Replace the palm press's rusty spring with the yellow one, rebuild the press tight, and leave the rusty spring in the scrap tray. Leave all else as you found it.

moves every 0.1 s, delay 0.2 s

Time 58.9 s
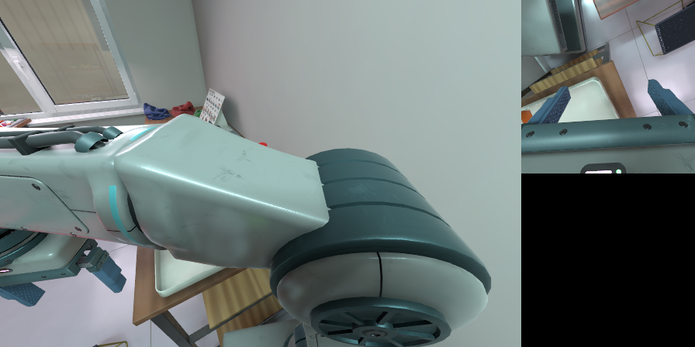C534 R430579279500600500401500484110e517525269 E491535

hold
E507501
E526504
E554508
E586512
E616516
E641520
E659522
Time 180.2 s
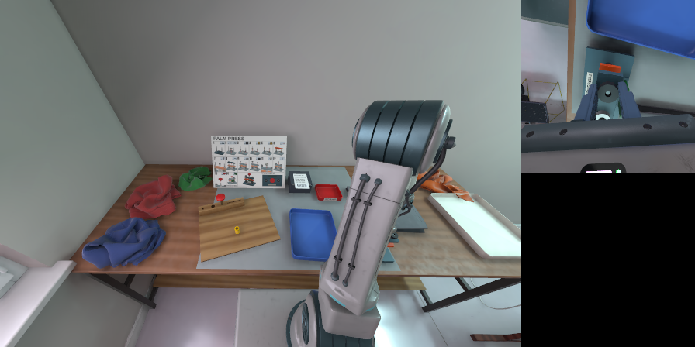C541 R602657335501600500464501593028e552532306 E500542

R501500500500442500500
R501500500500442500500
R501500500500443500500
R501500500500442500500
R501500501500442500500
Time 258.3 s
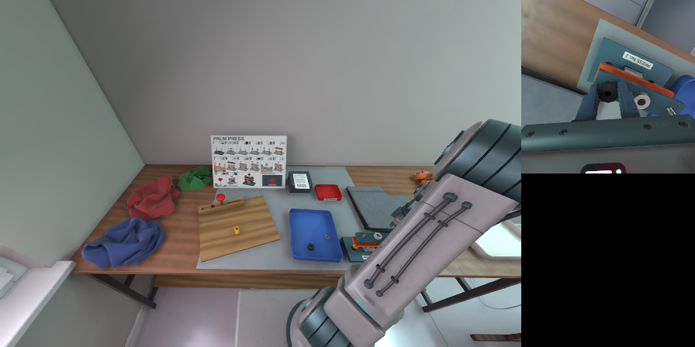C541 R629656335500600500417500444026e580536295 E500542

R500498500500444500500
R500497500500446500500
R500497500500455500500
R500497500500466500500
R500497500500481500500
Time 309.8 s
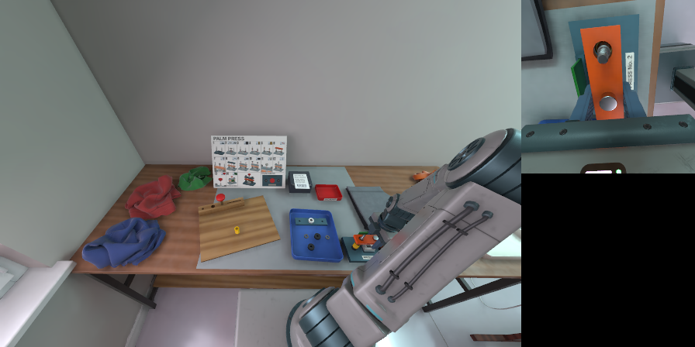C541 R615670335500600500499500400036e586539295 E500542

R501497500
R501493500
R501489500
R500488500
R500487500
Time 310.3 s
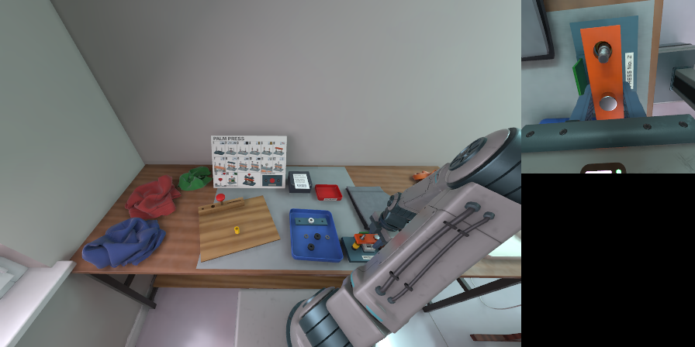C541 R615669335500600500499500400036e586538294 E500542

R499487500
R499487500
R500487500
R501487500
R500488500
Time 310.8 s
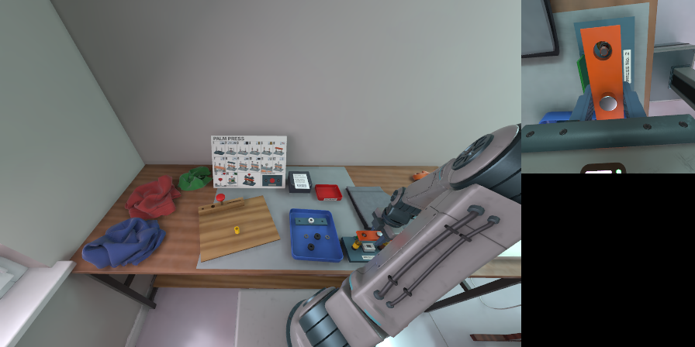C541 R615662335500600500499500400036e583535291 E500542

R500490500
R500493500
hold
hold
hold
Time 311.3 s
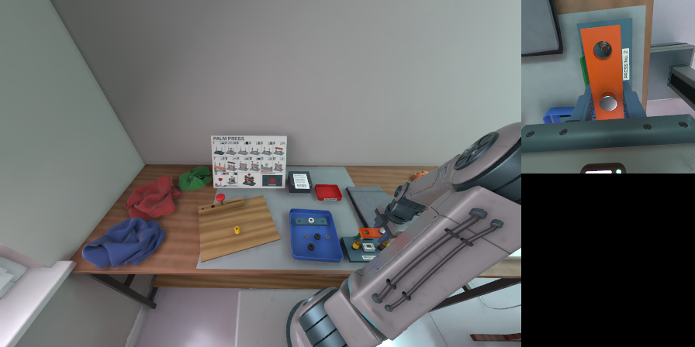C541 R615658335500600500499500400036e580533289 E500542

R499489500
R498480500500499500500
R491477500500495500500
R482484499500490500500
R474491498500486500500
R469497497500483500500
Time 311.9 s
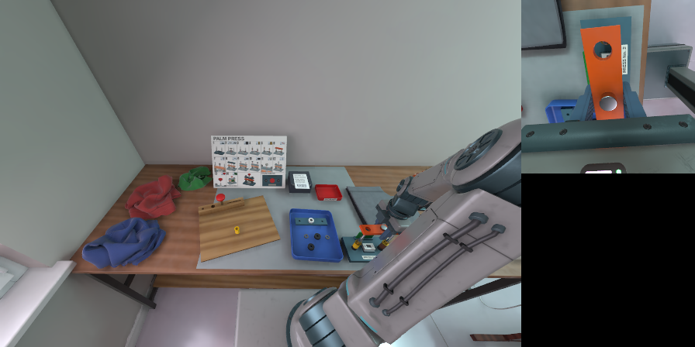C541 R613651336500600500504500400036e576531286 E500542

R467500496500482500500
R467501497500482500500
R468500497500482500500
R467500497500481501500
R467500497500481501500
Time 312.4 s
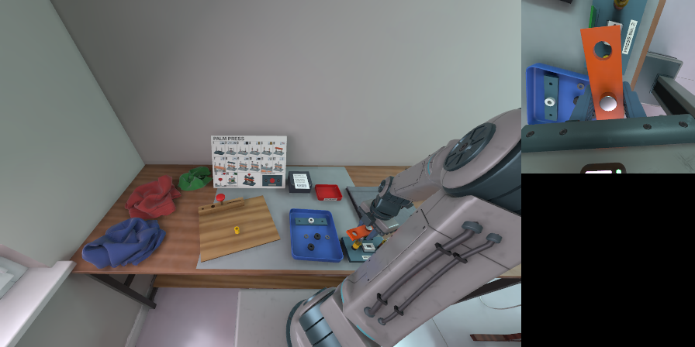C541 R597650334500600500533500406036e567527282 E500542

R466501496500482500500
R468503496500482500500
R472507497500483500500
R482518498500489501500
R490530499
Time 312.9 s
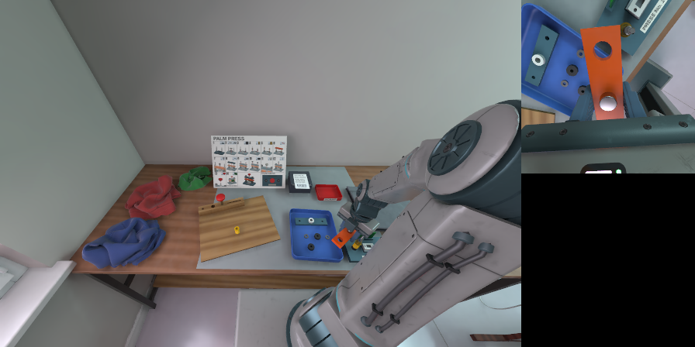C541 R581651332500600500562500421036e559524280 E500542

R497538499
R499541499
R500541499
R501539500
R500531500
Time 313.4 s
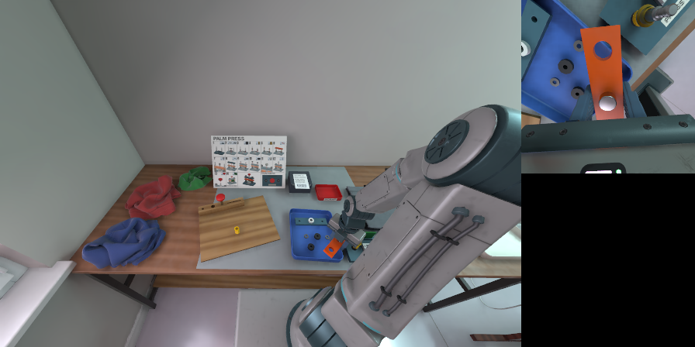C541 R577668331499600500567500426036e569529291 E500542

R500520500
R500509500
hold
hold
hold
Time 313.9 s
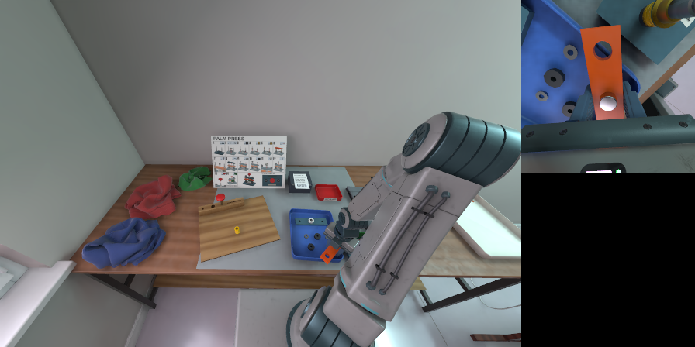C541 R577680331499600500567500425036e574537305 E500542

R499500499
R499502499
R499503500
R500504500
R501504500
R500504500
R500503500
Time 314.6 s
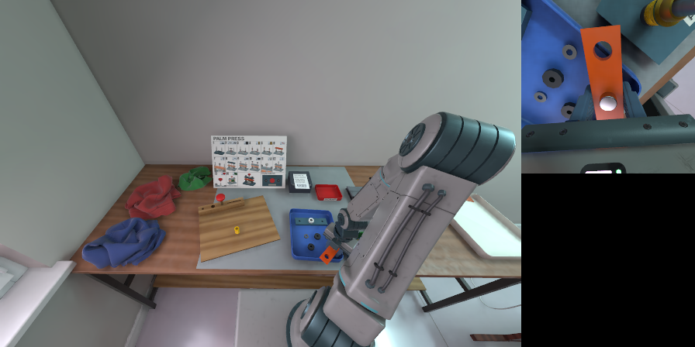C541 R577681331499600500567500425036e574538306 E500542

hold
hold
hold
R500501500
hold
hold
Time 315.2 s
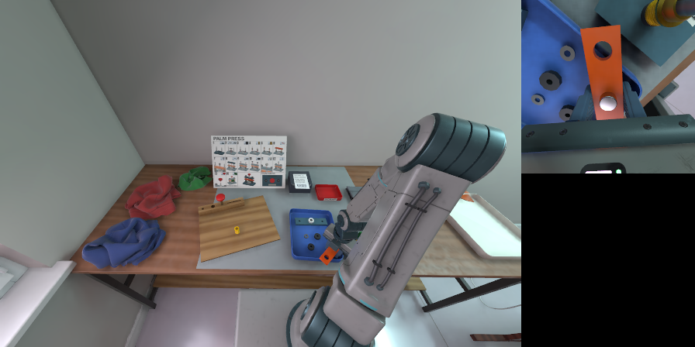C541 R577683331499600500567500425036e574539308 E500542

hold
R500500500
R500501500
hold
hold
hold
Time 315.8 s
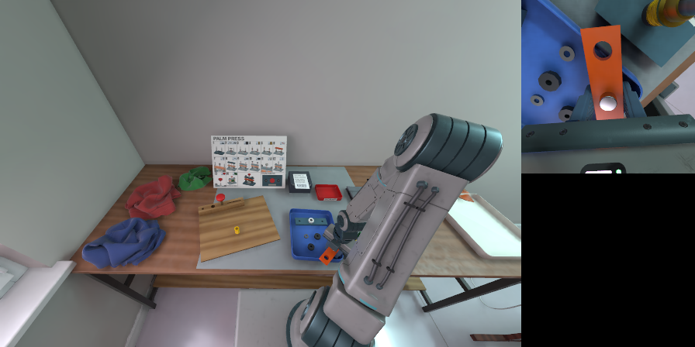C541 R577683331499600500567500425036e574539309 E500542

R500500500500500500514
R500500500500500500508
hold
hold
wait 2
R500488500
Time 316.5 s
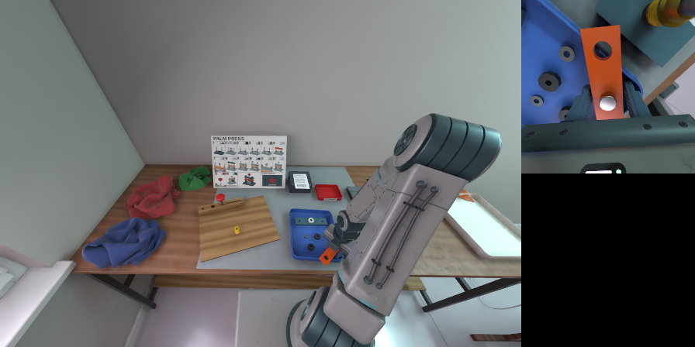C541 R577684331499600500567500425044e574539309 E500542

R500474500
R500461499
R500455499
R500452500
R501452501500501500500
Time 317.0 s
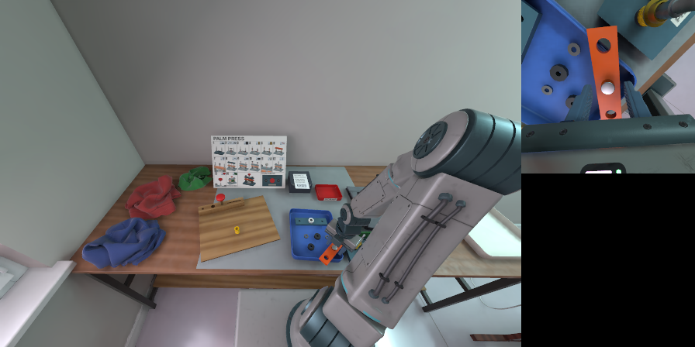C541 R577672331500600500567500425044e573534299 E500542

R507457501500503500500
R515466502500506500500
R529481502500512501500
R542493503500517501500
R548500503499519501500
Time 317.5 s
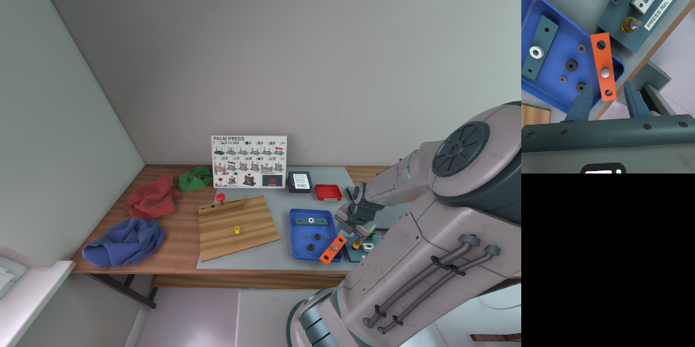C541 R581651332500600500562500422044e560525280 E500542

R549500503499519500500
R548500503500519499500
R548500503500519499500
R548500504500519500500
R548500505500520500500
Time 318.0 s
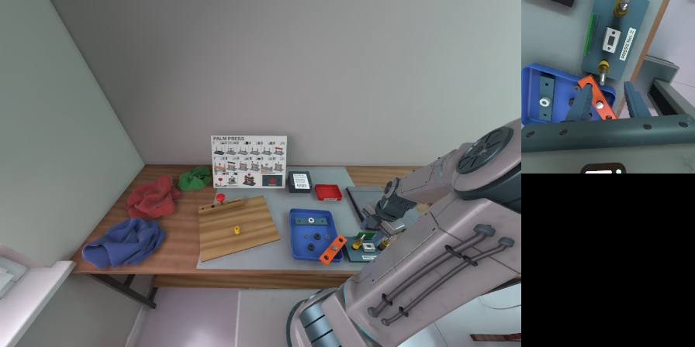C541 R605650333499600500533500406044e571528281 E500542

R546502504500520499500
R541507502500518499500
R528521502500511499500
R514534501
R504534501
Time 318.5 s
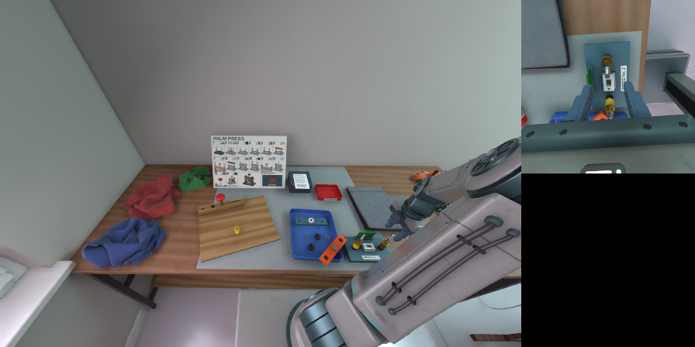C541 R628652335499600500501500400044e583534285 E500542

R500525500
R499512500
R500504500
hold
hold
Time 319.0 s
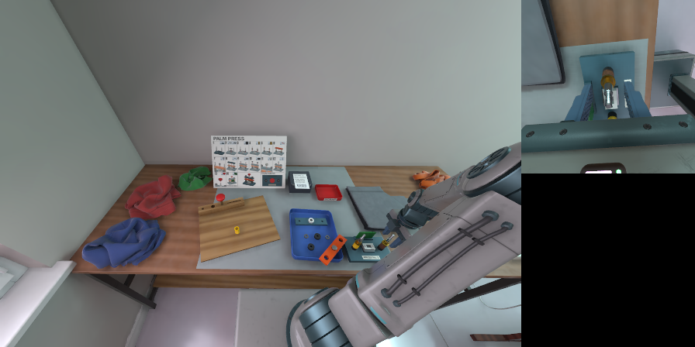C541 R629665335500600500499500400044e591540290 E500542

R499502500500500500486
R499505500
R499508499
R500508499
R499509499
R499509499
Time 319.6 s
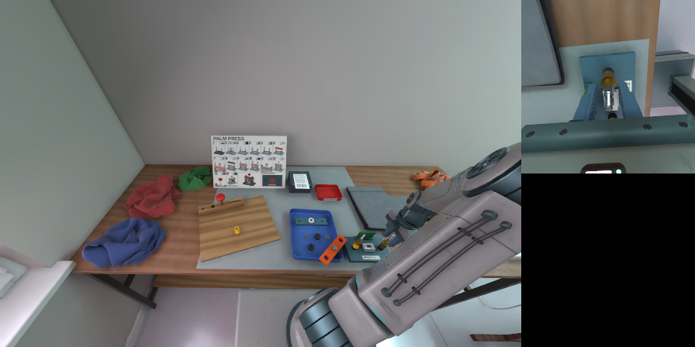C541 R629667335500600500499500400030e592541291 E500542

R499508499
R500505499
hold
hold
hold
